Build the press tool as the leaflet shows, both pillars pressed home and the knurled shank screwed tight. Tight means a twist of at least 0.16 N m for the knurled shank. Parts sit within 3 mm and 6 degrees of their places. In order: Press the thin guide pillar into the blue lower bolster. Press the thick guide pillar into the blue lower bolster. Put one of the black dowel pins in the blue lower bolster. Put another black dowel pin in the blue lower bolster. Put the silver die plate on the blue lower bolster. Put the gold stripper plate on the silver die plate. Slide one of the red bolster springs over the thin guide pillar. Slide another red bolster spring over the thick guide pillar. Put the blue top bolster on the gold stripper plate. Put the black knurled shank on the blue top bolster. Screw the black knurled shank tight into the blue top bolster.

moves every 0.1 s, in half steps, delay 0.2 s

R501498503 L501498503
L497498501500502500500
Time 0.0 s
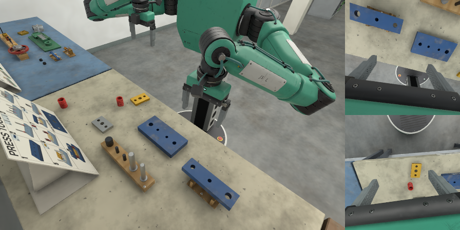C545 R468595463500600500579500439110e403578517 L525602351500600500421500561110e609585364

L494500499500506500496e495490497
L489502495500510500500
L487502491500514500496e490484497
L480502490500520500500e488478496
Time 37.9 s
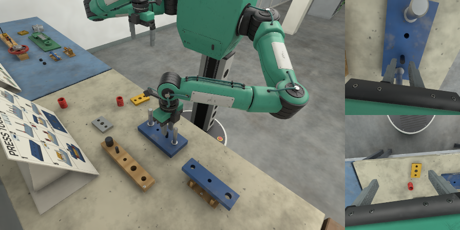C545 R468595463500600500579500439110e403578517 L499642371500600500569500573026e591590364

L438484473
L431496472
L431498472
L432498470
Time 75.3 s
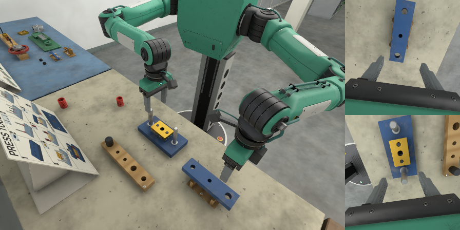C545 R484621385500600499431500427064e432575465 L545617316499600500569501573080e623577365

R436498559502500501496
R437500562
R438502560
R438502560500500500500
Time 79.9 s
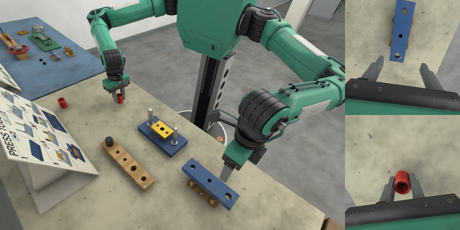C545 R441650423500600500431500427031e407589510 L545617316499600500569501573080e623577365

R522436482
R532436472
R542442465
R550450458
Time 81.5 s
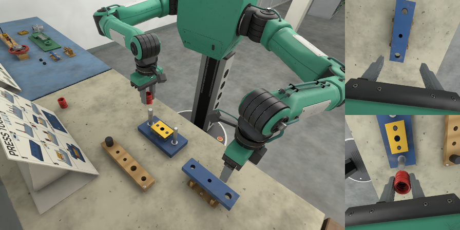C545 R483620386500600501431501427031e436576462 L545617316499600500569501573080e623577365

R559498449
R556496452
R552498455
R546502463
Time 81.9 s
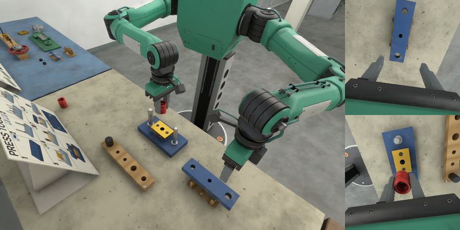C545 R497621373500600501431501427031e451574452 L545617315499600500569501573080e623577365

R538506470
R526516480
R514524489
R505524498
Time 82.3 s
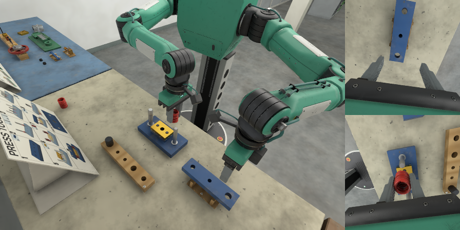C545 R506622365500600501431500427031e462574446 L545617316499600500569501573080e623577365

R504516502
R501508503
hold
hold
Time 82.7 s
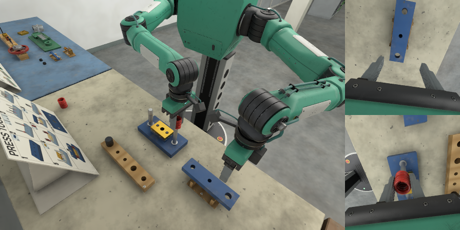C545 R508627364500600500431500427031e463576446 L545617316499600500569501573080e623577365

hold
R498498504500498500500
R496500503
R496502503
R496506503
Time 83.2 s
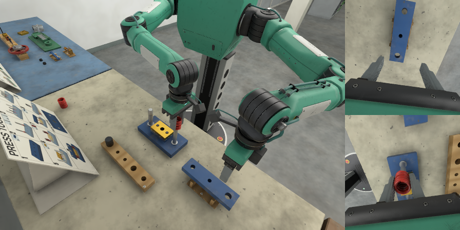C545 R508627364500600500432500427031e463576446 L545617316499600500569501573080e623577365

R498508504
R500508504
R500508504
R499508502
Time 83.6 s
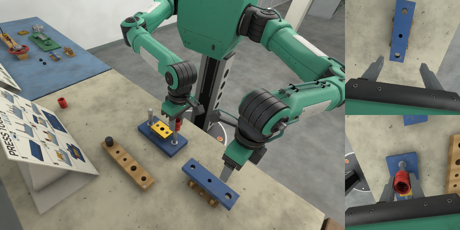C545 R507629363500600501432500427031e463577446 L545617316499600500569501573080e623577365

R499508502
R500508504
R500510504
R500510504
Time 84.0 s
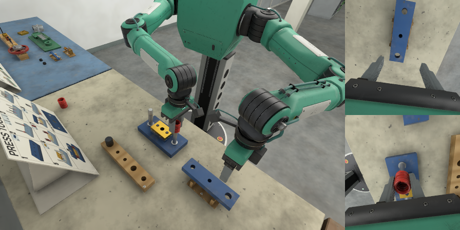C545 R507632363500600501432500427031e463579446 L545617316499600500569501573080e623577365

R500508504
R501508503
R501508503
R500508504
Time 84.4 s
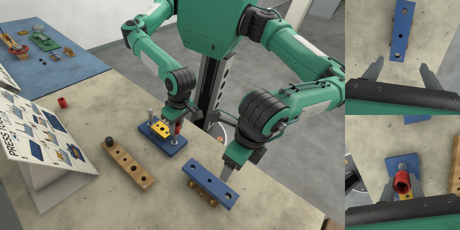C545 R507634363500600500432500427031e463580446 L545617316499600500569501573080e623577365

R498508504
R498508504
R500508504
R501508503
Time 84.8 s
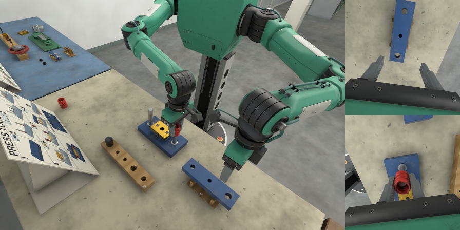C545 R507637363500600501432500427031e464581446 L545617316499600500569501573080e623577365

R499508502
R498508504
R500508504
R500508504
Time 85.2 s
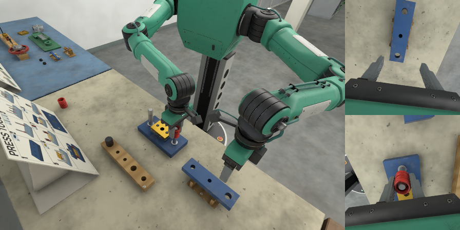C545 R507639363500600500432500427031e464582446 L545617316499600500569501573080e623577365

R500510504
R499510502
R499508502
R500508504
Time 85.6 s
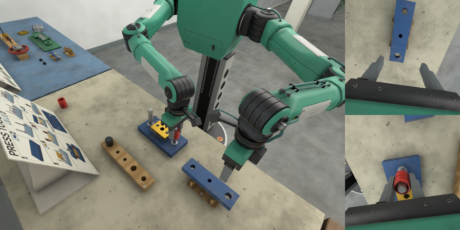C545 R507642363500600501432500427031e464584446 L545617316499600500569501573080e623577365

R500508504
R500508504
R501508503
R501508503
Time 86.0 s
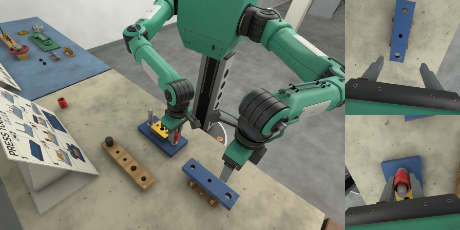C545 R507645363500600500432500427031e464585446 L545617316499600500569501573080e623577365

R500508504
R500508504
R498508504
R499508502
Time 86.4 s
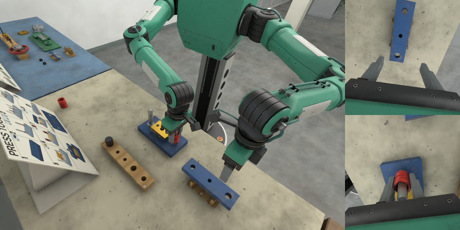C545 R507647363500600500432500427031e465586447 L545617316499600500569501573080e623577365

R501508503
R501508503
R500506504
hold
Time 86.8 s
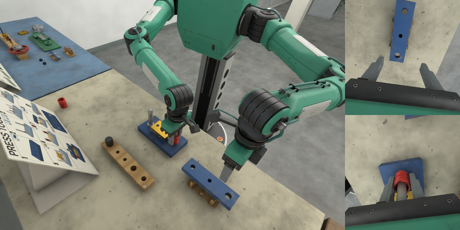C545 R507649363500600501432500427031e465587447 L545617316499600500569501573080e623577365

R498498504
hold
hold
hold
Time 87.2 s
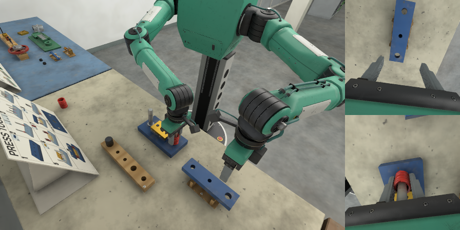C545 R507649363500600500432500427031e465587447 L545617315499600500569501573080e623577365

hold
R501498503
R500498504500500500515
hold
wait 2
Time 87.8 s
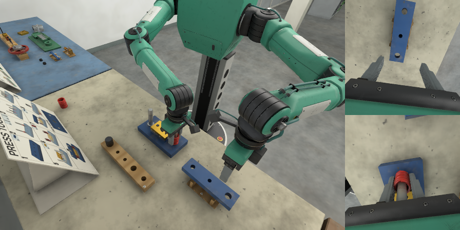C545 R507649363500600500432500427046e465587447 L545617316499600500569501573080e623577365

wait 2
R501490503
R501480503
R500472504
R498466504
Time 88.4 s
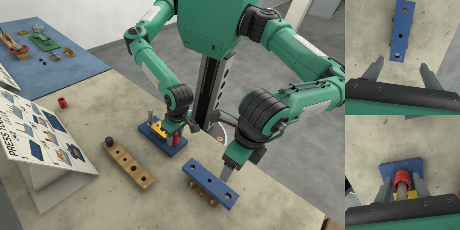C545 R507647363500600500432500427046e465586447 L545617316499600500569501573080e623577365

R498460504
R498454504
R498446504
R500438504500500500504
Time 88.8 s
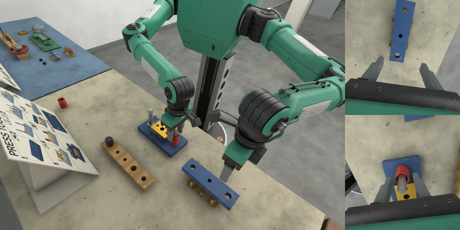C545 R507639363500600500432500427046e464582446 L545617316499600500569501573080e623577365

R497430505
R489428508
R466440519500500500497
R441456528
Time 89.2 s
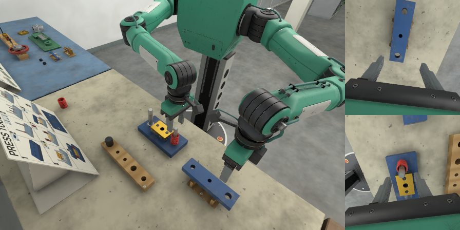C545 R506625364500600500432500427050e462574446 L545617316499600500569501573080e623577365

R421476536
R415492540500498500500
R411500542500488500500
R411500542500476500500
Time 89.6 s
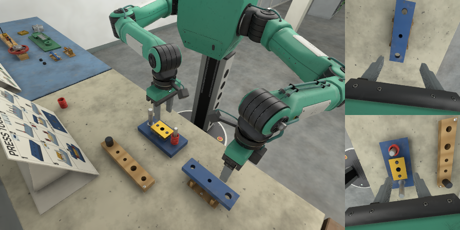C545 R490619371500600500432500426047e447572454 L545617316499600500569501573080e623577365

R411500542500470500500
R411500542500470500500
R411498542503470499500
R411498542502468501504
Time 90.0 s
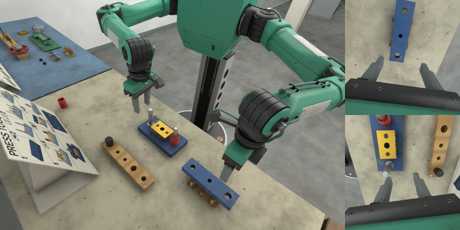C545 R471620379500600499449499414047e433572465 L545617316499600500569501573080e623577365

R412498541500468500500
R412500541500468500497
R410500540500468500500
R408500541500470500500
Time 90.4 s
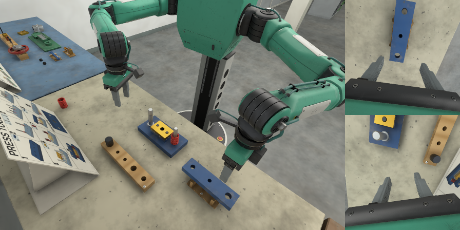C545 R451620388500600500471500404048e422572476 L545617316499600500569501573080e623577365

R410500540500470500500
R412500541500468500500
R412498541500468500500
R410498540500468500504
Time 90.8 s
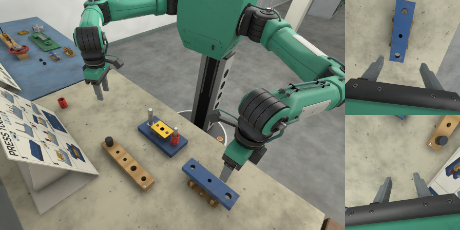C545 R431620396500600500495500400048e414572488 L545617316499600500569501573080e624577365

R410498540500468500500
R411498542500470500497
R412498541499470502500
R412498541499468502500
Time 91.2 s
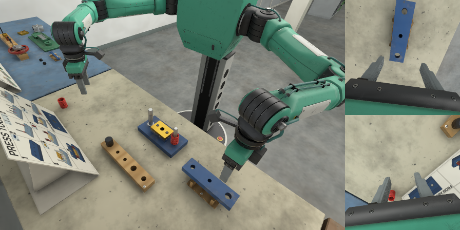C545 R411620404501600500519500402049e409572498 L545617316499600500569501573080e624577365

R412500541502468501500
R412502541500468500500
R416508538500470500500
R420518533499472502500
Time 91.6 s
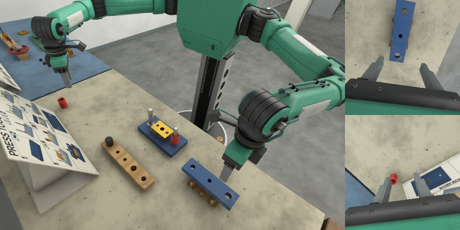C545 R392620412501600500542499409049e406571505 L545617316499600500569501573080e624577365

R439536523499474502500
R457552514500480500500
R476558503500488500500
R490556497
